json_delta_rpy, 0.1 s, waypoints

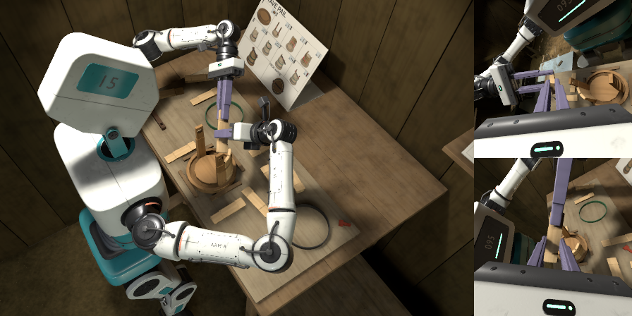R 371 -52 306, -25 71 -65, 83 -19 -53, 32. L 397 -8 333, -50 -67 -54, -26 71 -65, 11. Base. Camera 2 -705 1299, 30 47 -83, 84 -54 0

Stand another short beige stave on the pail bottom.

{"right": {"position": {"x": -0.1, "y": -0.5, "z": -0.7}, "rotation": {"roll": 0.0, "pitch": 0.2, "yaw": -0.2}, "grip": 0.35}, "left": {"position": {"x": 0.0, "y": 0.1, "z": 0.6}, "rotation": {"roll": 0.3, "pitch": -0.1, "yaw": 0.1}, "grip": 0.00}}
